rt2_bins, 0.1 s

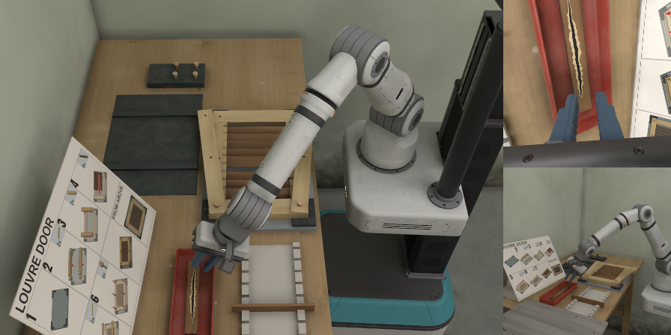R 519 451 62, 47 2 -88, 88 5 47, 19. Base. Camera 374 1135 1175, 3 -66 -75, -100 -5 0

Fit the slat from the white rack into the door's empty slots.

0 124 128 133 130 129 126 211 128 128 128
